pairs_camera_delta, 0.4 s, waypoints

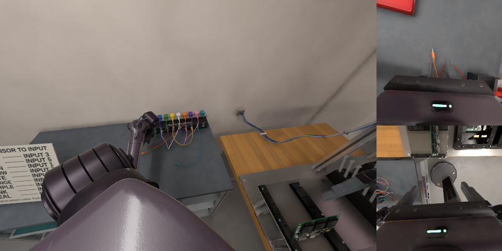R 260 160 172, 0 70 71, 24 69 -68, 110. L -280 102 760, -44 63 64, -21 -76 61, 30. Base. Head 42 45. Camera 1535, 0 -70 -71

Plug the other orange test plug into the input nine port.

R: position x=+0 y=+0 z=+0 | L: position x=-18 y=+32 z=+13 rotation rx=-3.6 ry=-4.6 rz=-10.0 | base forward=+0 left=+0 turn_left=+0.0
